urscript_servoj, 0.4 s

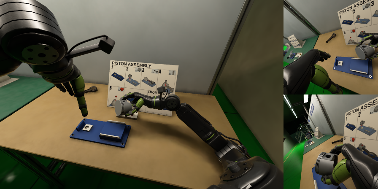R joints 16 46 -7 116 83 -44 40, 485 -164 145, 9 91 -40, 98 -2 17, 66, tips 16 7 125, 23 88 125, 5 87 125, -10 43 56, -22 42 51. L joints 114 16 -77 104 80 -102 85, 426 -14 289, 0 0 -100, -100 0 0, 96, tips 15 12 123, 21 -106 124, 4 -106 125, -13 -107 122, -28 -104 102. Torso joints 382. Base. Head -29 36. Camera 98 -46 507, 71 -39 -59, -48 -88 0
servoj([0.2708, 0.7994, -0.1276, 2.0225, 1.4562, -0.7731, 0.7006]) # right
rq_move(81) # right
set_thumb([0.016, 0.007, 0.125]) # right
set_index([0.023, 0.088, 0.125]) # right
set_middle([0.005, 0.087, 0.125]) # right
set_ring([-0.010, 0.043, 0.056]) # right
set_little([-0.022, 0.042, 0.051]) # right
servoj([1.9917, 0.2801, -1.3373, 1.8117, 1.3987, -1.7843, 1.4900]) # left
rq_move(0) # left
set_thumb([0.015, 0.012, 0.123]) # left
set_index([0.021, -0.106, 0.124]) # left
set_middle([0.004, -0.106, 0.125]) # left
set_ring([-0.013, -0.107, 0.122]) # left
set_little([-0.028, -0.104, 0.102]) # left
set_torso([0.382])
set_base([0.000, 0.000, 0.0000])
set_head([-0.5015, 0.6235])

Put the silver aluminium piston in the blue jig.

servoj([0.2714, 0.7996, -0.1271, 2.0201, 1.4595, -0.7732, 0.6982]) # right
rq_move(119) # right
set_thumb([0.017, 0.028, 0.123]) # right
set_index([0.023, 0.076, 0.125]) # right
set_middle([0.006, 0.077, 0.124]) # right
servoj([1.9913, 0.2784, -1.3382, 1.8092, 1.3978, -1.7835, 1.4892]) # left
set_base([0.023, 0.087, -0.2149])
